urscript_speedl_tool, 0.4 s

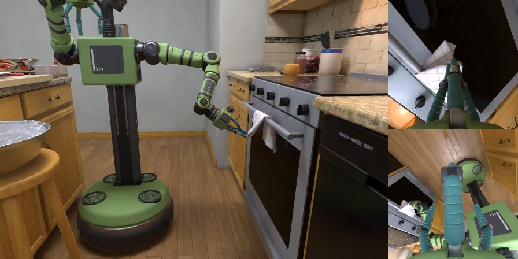R -378 -78 908, 0 100 0, -100 0 -5, 102. L 223 329 1055, 83 52 -19, -51 85 11, 3. Camera 1027, 0 28 96, 100 0 0

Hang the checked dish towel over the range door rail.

speedl(in_tool([0.000, 0.000, 0.000, 0.00, 0.00, 0.00]), a=5) # right
rq_move(0) # right
speedl(in_tool([-0.004, 0.013, 0.016, 0.02, -0.01, -0.01]), a=5) # left
rq_move(254) # left
